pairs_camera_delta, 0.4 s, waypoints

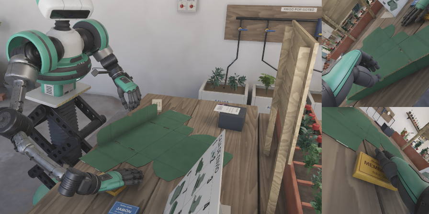R -149 302 954, 22 78 58, 69 -55 48, 30, tips 56 104 74, 27 143 97, 4 154 102, -17 145 98, -40 123 85. L -144 0 1228, 7 93 36, -78 -17 60, 13, tips 16 -35 123, 22 -62 126, 4 -62 126, -13 -66 122, -28 -67 110. Base. Camera 1406, 0 -91 -41

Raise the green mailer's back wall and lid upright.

R: position x=+0 y=+0 z=+0 grip=+1 thumb thumb_x=-1 thumb_y=+1 thumb_z=+0 index index_x=+0 index_y=+0 index_z=+0 middle middle_x=+0 middle_y=+0 middle_z=+0 ring ring_x=+0 ring_y=-1 ring_z=+0 little little_x=+0 little_y=+0 little_z=+0 | L: position x=-6 y=+66 z=+35 grip=+24 thumb thumb_x=-1 thumb_y=+13 thumb_z=+1 index index_x=+0 index_y=-10 index_z=+0 middle middle_x=+0 middle_y=-10 middle_z=-1 ring ring_x=+0 ring_y=-6 ring_z=-1 little little_x=+1 little_y=-8 little_z=-1 | base forward=+0 left=+0 turn_left=+0.0
